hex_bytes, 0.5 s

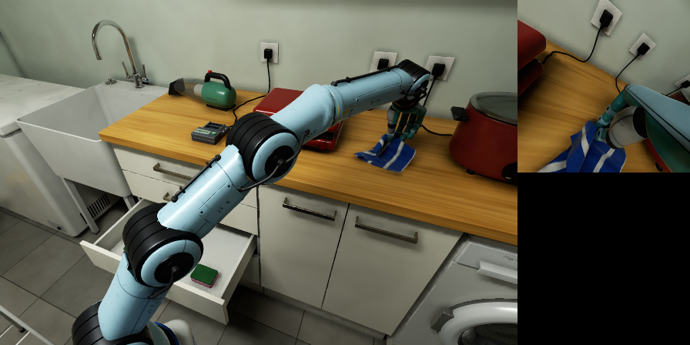R 433 460 772, 3 100 4, 64 -5 77, 0, tips 18 44 149, 26 60 149, 5 58 148, -15 58 145, -33 60 130. Camera 1000, -1 62 79, 100 2 0

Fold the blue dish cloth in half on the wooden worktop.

804881961861802801FFF800800800800800800800800800800800800800800800
